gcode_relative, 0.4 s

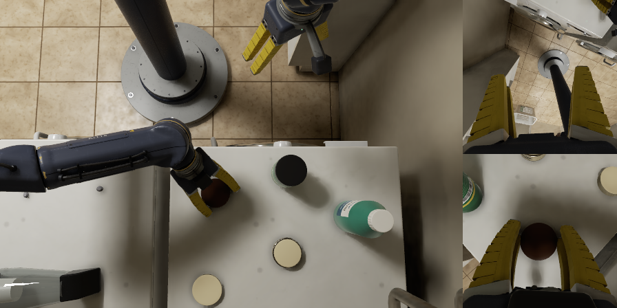R 680 -65 28, 60 15 -78, 24 -97 0, 70. L 495 182 286, 0 0 -100, 0 -100 0, 110. Camera 702 -39 934, -11 6 -99, 47 88 0

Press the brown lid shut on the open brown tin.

T1 G91 G1 X0.6 Y-1.3 Z9.7 A0.0 B0.0 C0.0 S60.6
T2 G91 G1 X0.1 Y-0.1 Z0.0 A0.0 B0.0 C0.0 S110.2
